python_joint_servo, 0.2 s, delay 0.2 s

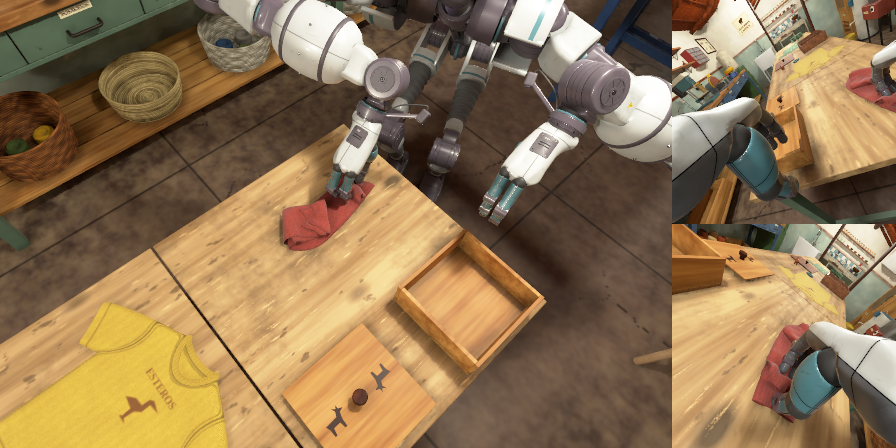R joints 151 36 -99 124 -114 90 -80, 711 -32 22, 3 0 -100, 98 -21 3, 35, tips 21 29 153, 29 85 154, 6 84 154. L joints 114 68 -40 130 71 -85 43, 683 270 138, 17 -4 -98, -96 21 -18, 60, tips 21 -18 153, 30 -98 154, 5 -98 154. Torso joints 155. Camera 1263 168 855, -46 -19 -87, -45 89 4
right.servo_j([2.642, 0.627, -1.720, 2.159, -1.992, 1.571, -1.397])
right.gripper.move(0.035)
right.move_thumb(0.021, 0.029, 0.153)
right.move_index(0.029, 0.085, 0.154)
right.move_middle(0.006, 0.084, 0.154)
left.servo_j([1.984, 1.186, -0.702, 2.261, 1.246, -1.492, 0.745])
left.gripper.move(0.060)
left.move_thumb(0.021, -0.018, 0.153)
left.move_index(0.030, -0.098, 0.154)
left.move_middle(0.005, -0.098, 0.154)
torso.move(0.155)

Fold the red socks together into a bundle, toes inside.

right.servo_j([2.636, 0.628, -1.725, 2.145, -2.000, 1.563, -1.408])
right.gripper.move(0.023)
right.move_thumb(0.021, 0.035, 0.153)
right.move_index(0.029, 0.078, 0.154)
right.move_middle(0.006, 0.077, 0.154)
left.servo_j([1.984, 1.185, -0.703, 2.260, 1.246, -1.492, 0.744])
left.move_index(0.030, -0.099, 0.154)
left.move_middle(0.006, -0.098, 0.154)
